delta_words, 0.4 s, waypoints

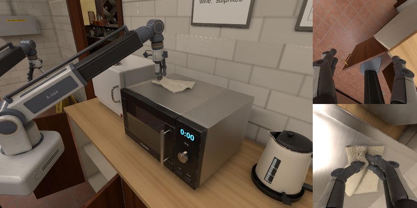R 21 298 892, 11 99 6, 33 -9 94, 0, tips 0 -8 145, 12 9 145, -12 8 146. L -858 422 1231, 0 100 0, 100 0 -6, 126, tips 0 75 145, 12 -74 147, -12 -74 147. Camera 1520, -1 46 89, 100 1 0

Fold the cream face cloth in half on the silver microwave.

R right 0 open 26t500486501i500511502m500512501 L right 0 tipaway 0
